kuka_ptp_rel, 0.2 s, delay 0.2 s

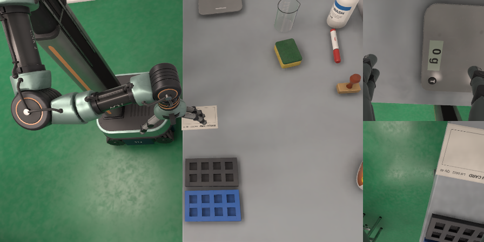R joints -5 54 105 51 -100 -1, 378 -468 907, -9 -6 -99, 97 21 -10, 126, tips 0 -96 131, 12 95 133, -12 95 133. L joints 27 0 86 0 -113 90, 544 237 916, 0 0 -100, 0 -100 0, 126, tips 0 75 145, 12 -74 147, -12 -74 147. Torso joints 780. Camera 522 -800 1682, -14 41 -90, 99 0 -15

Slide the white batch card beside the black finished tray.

R: PTP_REL {A1 -0.60, A2 0.44, A3 0.55, A4 0.33, A5 0.37, A6 0.53}
